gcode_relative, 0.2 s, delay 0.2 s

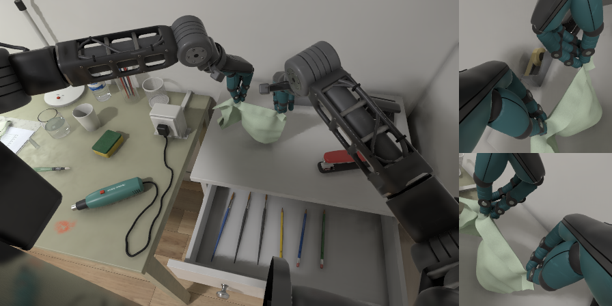R 580 -146 1028, 0 0 -100, 95 31 1, 0, tips 15 45 123, 21 56 125, 4 46 124, -12 47 122. L 605 -36 1029, 0 0 -100, -77 64 0, 0, tips 15 -37 126, 21 -50 126, 4 -51 126, -13 -47 122. Base. Camera 70 -158 1523, 57 17 -80, 22 -97 -5

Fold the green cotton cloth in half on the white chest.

T1 G91 G1 X17.2 Y0.6 Z19.3 A0.4 B-0.1 C3.5 S0.3
T2 G91 G1 X9.5 Y2.1 Z19.3 A0.1 B0.0 C4.0 S0.0
